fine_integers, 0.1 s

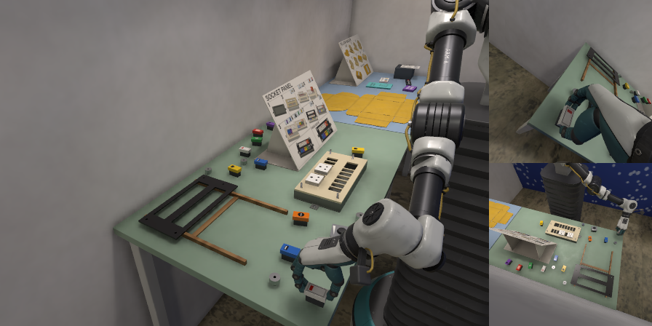R 592 -232 53, 0 0 -100, 12 -99 0, 39, tips 15 19 124, 24 73 125, 7 73 125, -10 40 59, -21 39 54. Base. Camera 1018 -58 599, -68 -55 -48, -61 79 -4
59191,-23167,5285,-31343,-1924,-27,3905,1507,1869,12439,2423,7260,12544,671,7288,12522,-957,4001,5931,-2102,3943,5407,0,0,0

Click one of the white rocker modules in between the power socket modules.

58686,-23505,7947,-31349,-1925,-13,2423,1744,4894,11622,2239,5642,12161,567,5750,12042,-964,4059,5813,-2083,3987,5343,-10,-2,1
